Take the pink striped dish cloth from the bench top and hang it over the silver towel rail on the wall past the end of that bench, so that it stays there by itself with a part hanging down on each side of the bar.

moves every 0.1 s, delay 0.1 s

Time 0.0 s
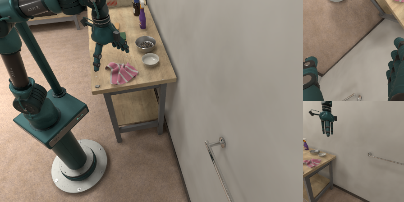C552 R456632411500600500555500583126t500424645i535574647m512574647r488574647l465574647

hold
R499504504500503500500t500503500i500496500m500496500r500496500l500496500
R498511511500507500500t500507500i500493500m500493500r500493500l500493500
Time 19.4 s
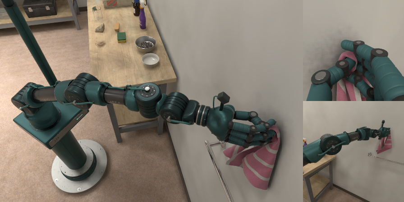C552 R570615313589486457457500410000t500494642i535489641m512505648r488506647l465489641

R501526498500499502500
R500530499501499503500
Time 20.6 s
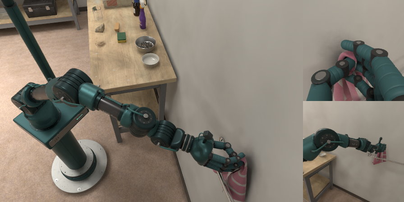C552 R562657310592506461461500408000t500494642i535489641m512505648r488506647l465489641

R459514490503499507500
R463520490503498507500
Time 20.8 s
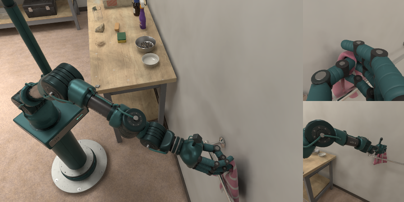C552 R553659308592510462462499408000t500494642i535489641m512505648r488506647l465489641

R466526491502498506500
R470531492502499506500
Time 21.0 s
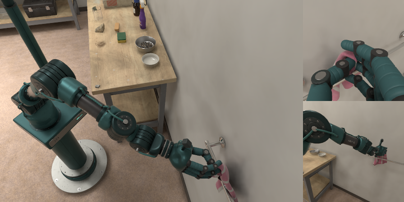C552 R545663306592515463463500407000t500494642i535489641m512505648r488506647l465489641

R474534494502499506500
R479537494502498506500
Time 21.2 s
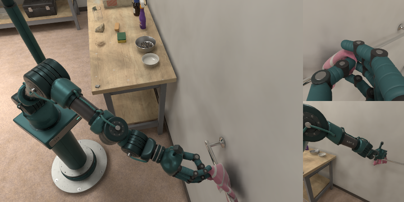C552 R538670305591520464464500407000t500494642i535489641m512505648r488506647l465489641

R484541496503498506500
R492543498503499506500
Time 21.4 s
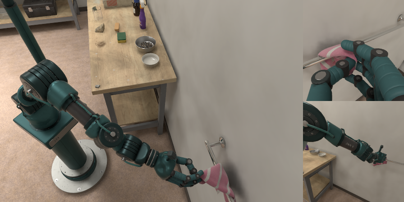C552 R533678304591524466465499406000t500494642i535489641m512505648r488506647l465489641

R501543500502499506500
R509543501502499505500
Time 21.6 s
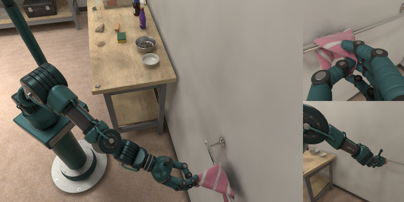C552 R531687303590528467466500406000t500494642i535489641m512505648r488506647l465489641

R516541503501499504500
R521536505
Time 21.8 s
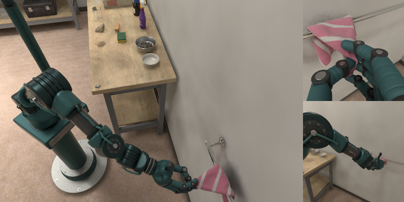C552 R533696304589532468466500406000t500494642i535489641m512505648r488506647l465489641

R524531506
R521523506
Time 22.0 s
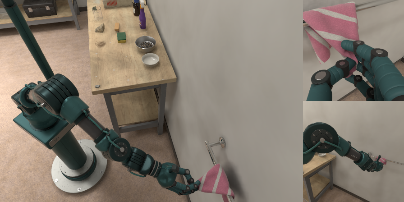C552 R537704304589534469467500406000t500494642i535489641m512505648r488506647l465489641

R516516504
R509508502
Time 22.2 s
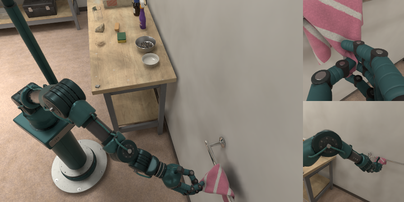C552 R542710305589534469467500406000t500494642i535489641m512505648r488506647l465489641

hold
hold
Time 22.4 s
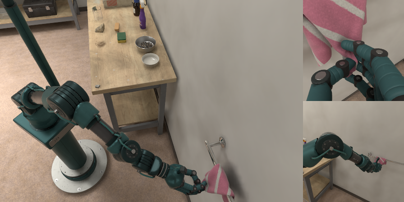C552 R544712306589534469467500406000t500494642i535489641m512505648r488506647l465489641

hold
hold
R500500500
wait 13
Rt500520487i500501500l500501500
R499499500t500506495i500515505m500499497r500501499l500515505
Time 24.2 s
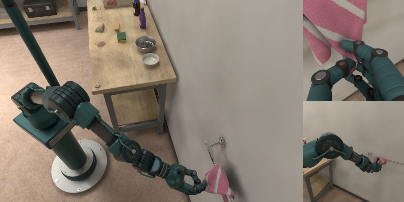C552 R544712306589534469467500406000t500494642i535489641m512505648r488506647l465489641

Rt500479502i500535507m500516499r500519501l500534507
R498499500t500466503i500546505m500530499r500533500l500545505
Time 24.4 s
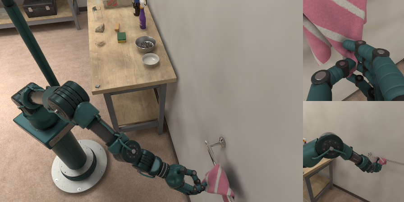C552 R544712306589534469467500406000t500495641i535496643m512506648r488508647l465495643

R498500501t500462504i500535502m500537499r500531500
R498500501t500469502m500527500r500519500l500521500
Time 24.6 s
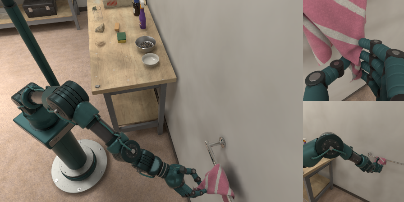C552 R544712306589534469467500406027t500479644i535523648m512523647r488527648l465523648

R498500501t500481500i500514499m500514499r500511499l500515499
R496498500
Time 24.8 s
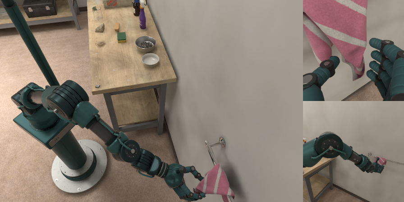C552 R543712306589534469467500406059t500462645i535535647m512541647r488538647l465535647

R489493501
R480488503
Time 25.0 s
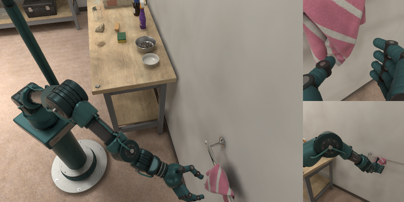C552 R542711306589534469467500406067t500457645i535541647m512543647r488542647l465541647

R471481505
R465478505
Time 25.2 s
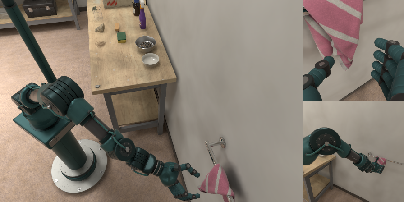C552 R537708307589534469467500406069t500456645i535542646m512543646r488543646l465542647

R460474506
R458474506
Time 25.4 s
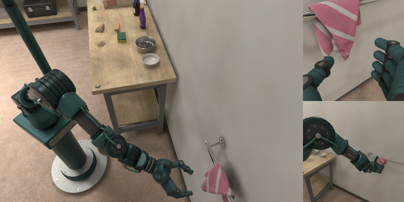C552 R531704308589534468467500406069t500455645i535542646m512543646r488543646l465543647

R461474506
R466478505
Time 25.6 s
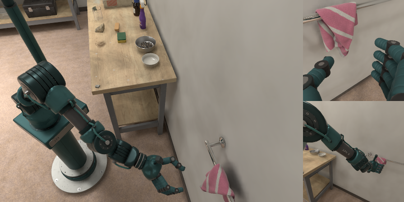C552 R520697310589534468467500406069t500455645i535542646m512543646r488543646l465543647

R474483504
R482488503
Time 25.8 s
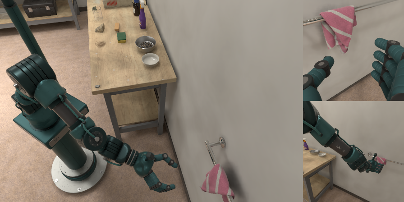C552 R513692312589534468467500406069t500455645i535542646m512543646r488543646l465543647

R491494501
hold
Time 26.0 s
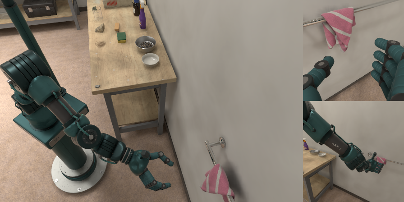C552 R510690312589534468467500406069t500455645i535542646m512543646r488543646l465543647

hold
R500500500
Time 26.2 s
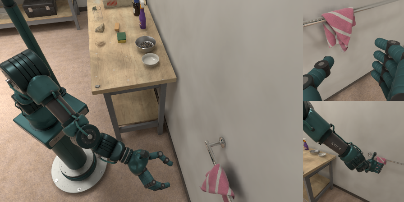C552 R510690312589534469467500406069t500455645i535542646m512543646r488543646l465543647

hold
hold
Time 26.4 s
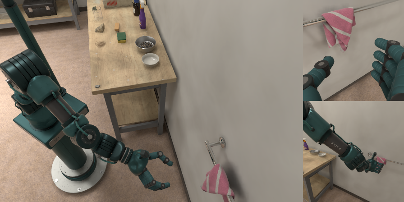C552 R510690312589534469467500406069t500455645i535542646m512543646r488543646l465543647

hold
hold
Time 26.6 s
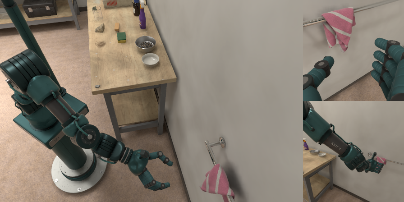C552 R510690312589534469467500406069t500455645i535542646m512543646r488543646l465543647

hold
hold
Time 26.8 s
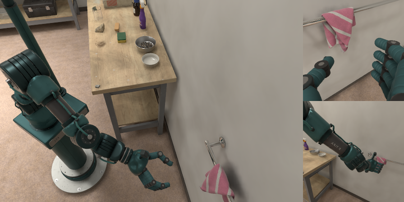C552 R510690312589534469467500406069t500455645i535542646m512543646r488543646l465543647

hold
hold
